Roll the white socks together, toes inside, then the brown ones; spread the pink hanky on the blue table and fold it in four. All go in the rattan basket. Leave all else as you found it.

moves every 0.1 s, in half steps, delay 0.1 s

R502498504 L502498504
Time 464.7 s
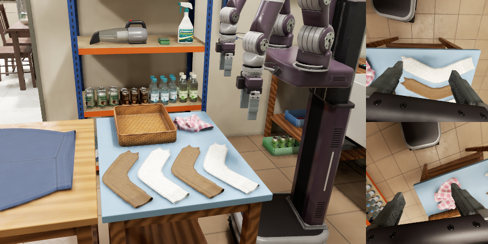C524 R548599609500600500508500400094e583489638 L558608519500600500508500400094e587492542

B501503501
B505512505
L502498499 B511523510
R501500493 B516535514
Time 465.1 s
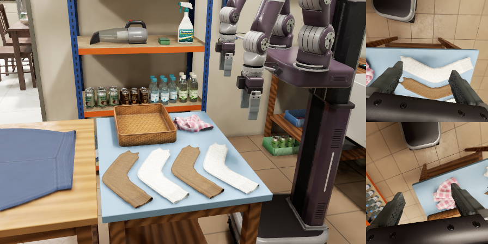C524 R548599606500600500509500400094e582489636 L558608516500600500509500400094e587492539

B520545518
B524553521
B526557523
B527560524
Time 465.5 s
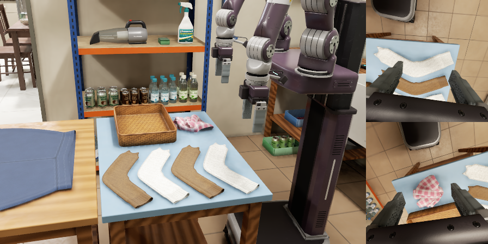C524 R541599580501600500514500401094e575489615 L556608491500600500514500401094e585492519

B527561525
B525558524
B523552522
B521546519
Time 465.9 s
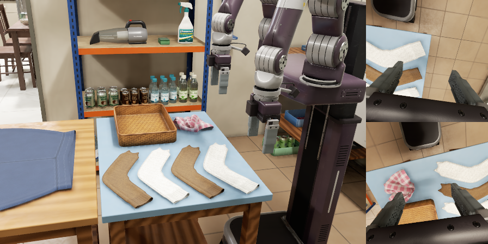C524 R536599548501600501521501402094e567489585 L557609460500600501521501402094e583492490

B517536515
B512526510
B506514505
hold
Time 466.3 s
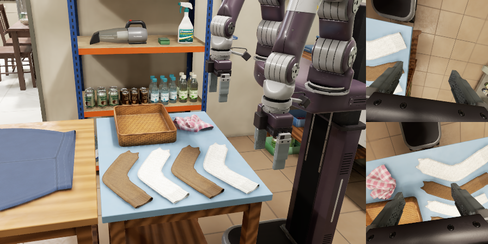C524 R533599530501600501525501403094e563488566 L558609442500600501525501403094e584492472

hold
hold
hold
hold
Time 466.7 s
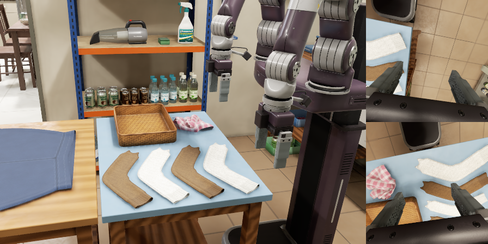C524 R534599530500600500525500403094e563489565 L559608443500600500525500403094e584492470

hold
hold
hold
R499500503 L498498505
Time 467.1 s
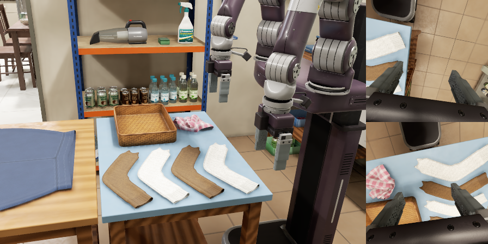C524 R534599530501600501525500403094e563489565 L559608442500600501525500403094e584492470

R493506499500500500491 L491504505500498500491
R476520497500502500500 L467516511500494500500
R456536495500504500487 L445526521500488500488
R440550494498506501500 L425536530500486500500
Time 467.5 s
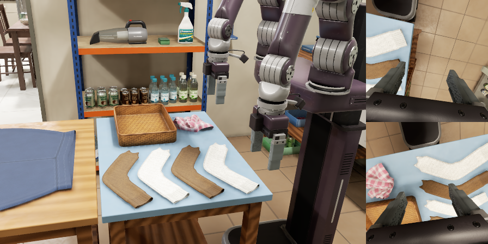C524 R530602529501600501524501403074e561490563 L554611444500600501528500404073e581494470

R430556493498508501488 L414540534498484501489
R427558492499508503500 L410544536498482501500
R429558491499508503489 L410542536499482503488
R431560490499506503500 L410542536501482502500
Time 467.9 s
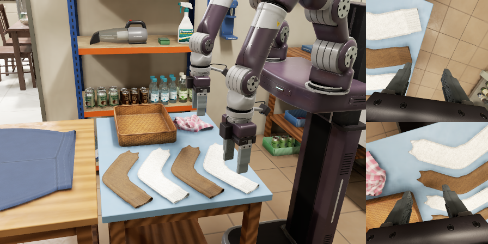C524 R516614527501600501519501402051e549501558 L536620450501600500539499408050e568502471

R429558491499506503488 L409542534501482502489
R429558491499508503500 L409544534499482503500
R429558491496508502494 L412544535499482503493
R432560492496506502500 L420546528499486503500
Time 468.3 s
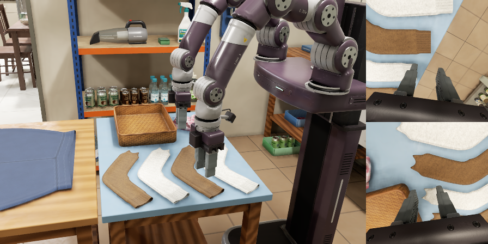C524 R501627525501600501514501401032e538515554 L517629457501600500551499414032e556514475

R438560491499504503500 L428548519499488503500
R450556491 L443552508
R461550492 L458550498
R477534495 L477534496
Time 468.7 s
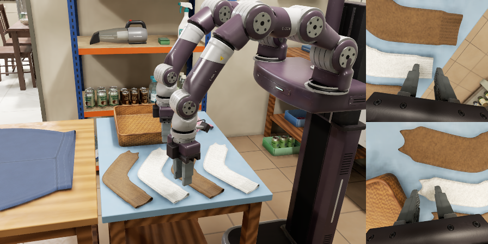C524 R489640523501600501512501401033e530531553 L504640460501600500557499418032e546528477

R489516497 L490516499
R496502500
hold
hold
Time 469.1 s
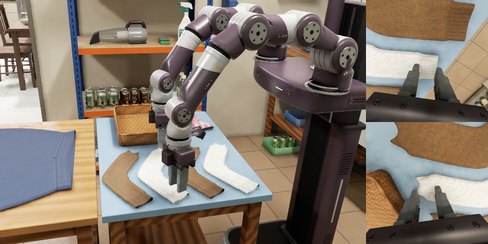C524 R487643522500600500512500401033e528538552 L501643459500600500557499418032e544534477

hold
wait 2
R504496503 L504496503
hold
hold
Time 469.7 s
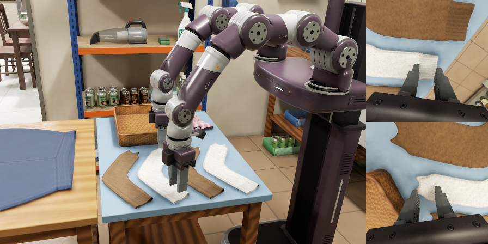C524 R487643522500600500512500401033e528538552 L501643459500600500557500418032e544534477

hold
R503504501 L498504501
R502514499 L496514497
R504530498498502501500 L496528497501500502500
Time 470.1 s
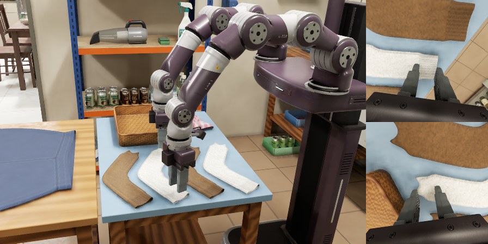C524 R487644522500600500512500401033e528538552 L501644459500600500557500418032e544534477

R504538498 L495536496
R504530500 L497530499
R503516501 L500516500
R501504502
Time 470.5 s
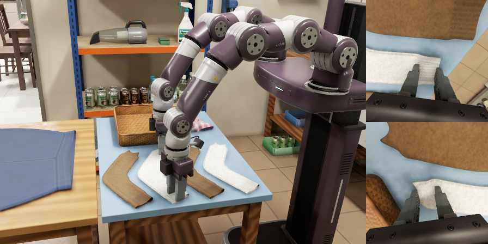C524 R487651521500600500511500401033e527543551 L500650458500600500557500418032e543541476

hold
hold
hold
R501500502
R501504502
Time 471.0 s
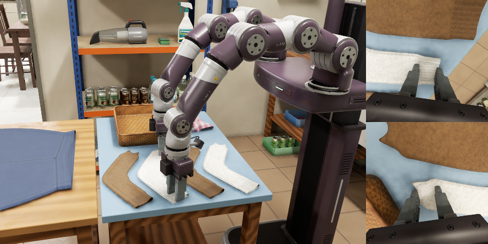C524 R487651521500600500511500401033e527544551 L500650458499600500557500418032e543541476

R501506502 L504504503
R503506501
hold
hold
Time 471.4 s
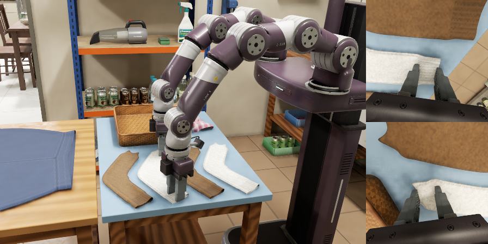C524 R487652521500600499511499401032e527545551 L500650458499600500557500418032e543541476

L504506503
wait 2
R501504502 L504504503
R502504499500500500490 L502504504502498499490
R503506496 L499504507
R503506494502500499490 L497504511500500500490
R504504491502500499490 L497504511500500500490
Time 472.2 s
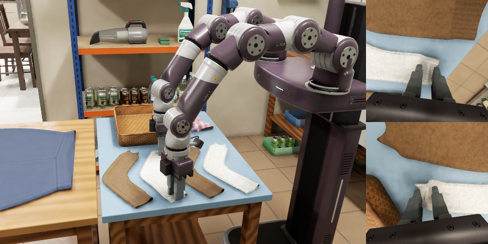C524 R487652521499600499511499401022e527545551 L500650459500600500557500418022e543541476

R505504493500500500494 L497504511500500500490
R505506493500500500494 L497504511500500500494
R504506495 L499504510500500500494
hold
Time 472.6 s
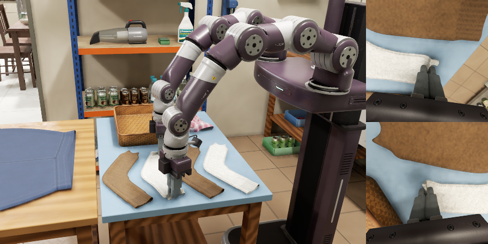C524 R487652519499600500511500401004e528546550 L498650460499600500557500418005e543542477

hold
hold
R503502501 L504502503502500499490
R504496503 L504496503
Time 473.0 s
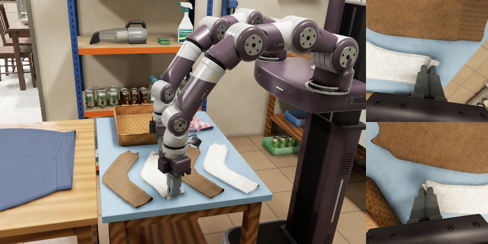C524 R487652518499600500511500401004e528546550 L498650461499600500557500418005e542542477

R509474504 L509472504
R517448507 L517448507
R535438513499500498500 L535438510499500498500
R554446519502500495500 L557446517502500495500
